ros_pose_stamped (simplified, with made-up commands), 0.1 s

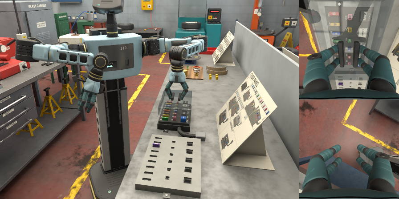R 373 -239 1019, -3 -42 -90, -99 11 -2, 37, tips 19 -27 131, 19 27 131, -19 27 131, -19 -27 131. L 397 223 998, 0 1 -100, 57 82 0, 41, tips 19 27 130, 19 -30 131, -19 -29 131, -19 28 131. Base. Camera 1374 -356 1473, -84 37 -40, 40 91 -1
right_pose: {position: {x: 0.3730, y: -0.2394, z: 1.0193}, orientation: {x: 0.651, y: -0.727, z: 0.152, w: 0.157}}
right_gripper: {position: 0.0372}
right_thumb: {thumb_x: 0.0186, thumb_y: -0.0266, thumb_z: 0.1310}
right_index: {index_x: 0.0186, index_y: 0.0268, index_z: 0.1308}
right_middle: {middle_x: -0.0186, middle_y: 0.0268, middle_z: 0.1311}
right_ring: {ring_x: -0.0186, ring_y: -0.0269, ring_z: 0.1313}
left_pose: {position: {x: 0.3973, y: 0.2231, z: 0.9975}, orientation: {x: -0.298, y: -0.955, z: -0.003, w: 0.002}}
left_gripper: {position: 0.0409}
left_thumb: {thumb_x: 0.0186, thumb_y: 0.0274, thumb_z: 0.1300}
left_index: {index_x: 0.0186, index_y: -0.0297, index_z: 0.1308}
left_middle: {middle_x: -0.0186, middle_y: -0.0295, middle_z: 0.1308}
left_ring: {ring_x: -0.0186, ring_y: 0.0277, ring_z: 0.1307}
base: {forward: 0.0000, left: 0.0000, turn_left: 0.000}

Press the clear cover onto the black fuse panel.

right_pose: {position: {x: 0.3730, y: -0.2392, z: 1.0193}, orientation: {x: 0.651, y: -0.727, z: 0.152, w: 0.157}}
right_gripper: {position: 0.0370}
right_thumb: {thumb_x: 0.0186, thumb_y: -0.0260, thumb_z: 0.1311}
right_index: {index_x: 0.0186, index_y: 0.0269, index_z: 0.1307}
right_middle: {middle_x: -0.0186, middle_y: 0.0267, middle_z: 0.1311}
right_ring: {ring_x: -0.0186, ring_y: -0.0271, ring_z: 0.1313}
left_pose: {position: {x: 0.3984, y: 0.2213, z: 0.9940}, orientation: {x: -0.297, y: -0.955, z: -0.002, w: -0.001}}
left_gripper: {position: 0.0259}
left_thumb: {thumb_x: 0.0186, thumb_y: -0.0019, thumb_z: 0.1183}
left_index: {index_x: 0.0186, index_y: 0.0149, index_z: 0.1080}
left_middle: {middle_x: -0.0186, middle_y: 0.0150, middle_z: 0.1080}
left_ring: {ring_x: -0.0186, ring_y: -0.0150, ring_z: 0.1081}
